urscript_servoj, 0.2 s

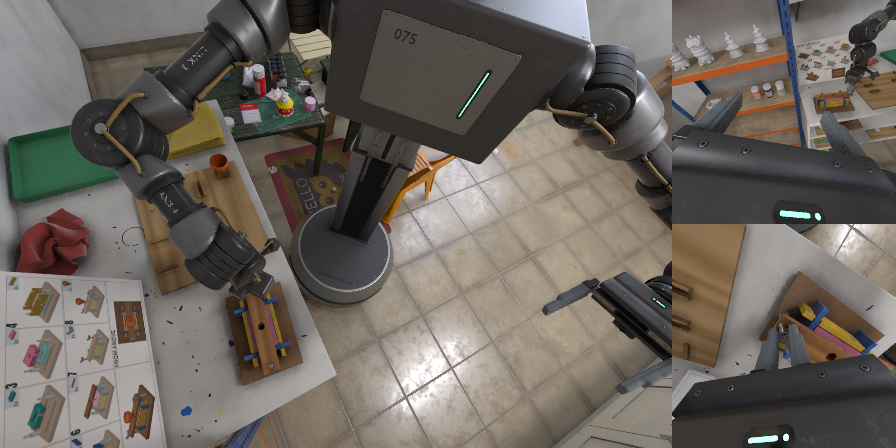R joints 71 30 -97 96 -74 -19 162, 484 -214 99, 0 0 -100, 12 99 0, 15. L joints -8 65 29 134 -48 8 -122, 463 329 452, 65 -71 -28, -75 -53 -39, 110. Torso joints 903. Camera 625 -62 862, -45 -1 -89, -30 94 14
servoj([1.2324, 0.5243, -1.6970, 1.6797, -1.2979, -0.3306, 2.8231]) # right
rq_move(220) # right
servoj([-0.1402, 1.1334, 0.4983, 2.3351, -0.8381, 0.1478, -2.1354]) # left
rq_move(0) # left
set_torso([0.903])

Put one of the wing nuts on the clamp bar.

servoj([1.2355, 0.5213, -1.7023, 1.6767, -1.2950, -0.3272, 2.7750]) # right
rq_move(139) # right
servoj([-0.1412, 1.1326, 0.4989, 2.3336, -0.8383, 0.1489, -2.1369]) # left
